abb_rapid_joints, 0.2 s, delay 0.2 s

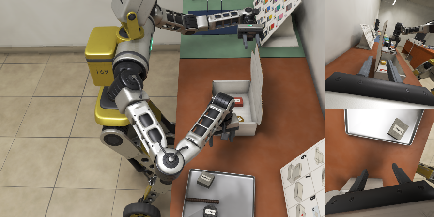R joints 55 57 -63 120 -108 96 -49, 373 -230 114, 0 0 -100, -96 -28 0, 69. L joints 42 32 -13 53 118 -100 93, 519 229 201, 1 -100 -8, -100 -1 -1, 40. Torso joints 387. Base. Camera 298 -1066 1221, -11 67 -74, 99 8 -7
T_ROB_R: MoveAbsJ [55.1,56.6,-62.7,119.6,-107.7,96.4,-48.8], vmax, fine, tool0;
T_ROB_R: g_MoveTo 68.8;
T_ROB_L: MoveAbsJ [42.0,32.1,-12.8,53.1,118.1,-99.7,92.9], vmax, fine, tool0;
T_ROB_L: g_MoveTo 40.5;
Set_torso [387.4];
Set_base [0.0,0.0,0.0];

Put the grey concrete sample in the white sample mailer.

T_ROB_R: MoveAbsJ [50.0,66.5,-60.4,123.0,-106.8,91.8,-36.7], vmax, fine, tool0;
